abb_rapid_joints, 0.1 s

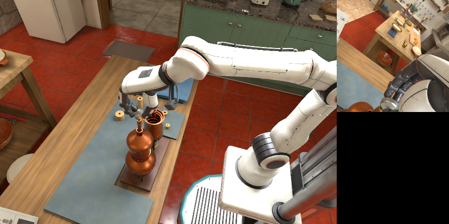R joints -18 -12 99 -37 67 6, 560 116 445, 5 -7 -100, 100 -4 5, 20, tips 21 46 177, 34 87 178, 9 87 178, -14 58 86, -31 57 78. Torso joints 512. Base. Camera 376 557 998, 12 -65 -75, -96 -27 7
MoveAbsJ [-18.2,-12.2,98.8,-37.4,67.5,6.0], vmax, fine, tool0;
g_MoveTo 19.8;
Set_thumb [21.2,45.7,176.7];
Set_index [33.7,86.5,178.4];
Set_middle [9.1,87.1,178.1];
Set_ring [-13.9,58.3,86.4];
Set_little [-30.8,56.5,78.2];
Set_torso [511.5];
Set_base [0.0,0.0,0.0];

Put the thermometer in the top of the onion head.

MoveAbsJ [-18.2,-12.1,98.0,-37.5,68.1,5.5], vmax, fine, tool0;
g_MoveTo 22.5;
Set_thumb [21.2,45.0,176.8];
Set_index [33.6,88.5,178.4];
Set_middle [9.1,89.0,178.0];
Set_ring [-13.9,58.5,89.0];
Set_little [-30.5,56.5,80.3];
Set_base [-0.3,-0.1,0.0];
